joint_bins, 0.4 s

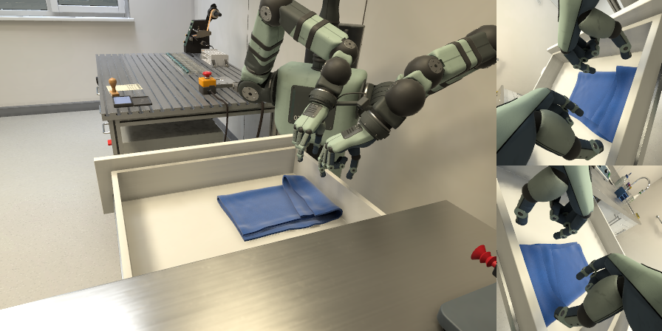R joints 153 -14 68 100 69 -27 36, 413 61 882, 0 0 -100, 94 -35 0, 32, tips 13 8 104, 13 70 105, 6 37 62, -8 34 55. L joints 148 38 38 104 22 -40 -77, 481 139 881, 0 -1 -100, -33 94 -1, 29, tips 13 -10 105, 13 -66 106, 6 -37 62, -8 -34 55. Torso joints 509. Camera 1155 200 1221, -83 -32 -45, -38 92 4

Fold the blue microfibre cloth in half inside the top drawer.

112 158 96 145 112 160 111 72 128 132 128 128 124 128 128 128 128 128 128 128 89 84 145 82 114 132 145 87 128 128 128 128 127 128 127 128 128 128 127 129 128
